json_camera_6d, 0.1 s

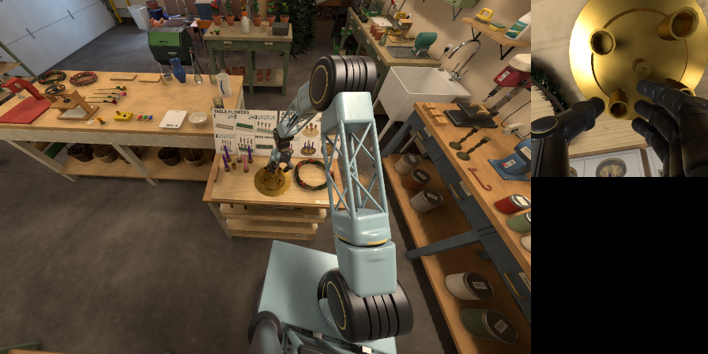R 88 -51 1102, 0 56 83, -95 -26 18, 40, tips 0 -32 175, 30 31 178, 0 31 178, -30 30 178. Camera 965, 0 -56 -83
{"arm": {"position": [0.088, -0.051, 1.102], "rotation": [-0.314, 0.785, -0.534, -0.949, -0.257, 0.180], "gripper": 0.040, "thumb": [0.000, -0.032, 0.175], "index": [0.030, 0.031, 0.178], "middle": [0.000, 0.031, 0.178], "ring": [-0.030, 0.030, 0.178]}}

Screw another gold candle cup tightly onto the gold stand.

{"arm": {"position": [0.088, -0.051, 1.102], "rotation": [-0.320, 0.783, -0.533, -0.947, -0.263, 0.182], "gripper": 0.038, "thumb": [0.000, -0.031, 0.175], "index": [0.030, 0.028, 0.178], "middle": [0.000, 0.028, 0.178], "ring": [-0.030, 0.028, 0.178]}}
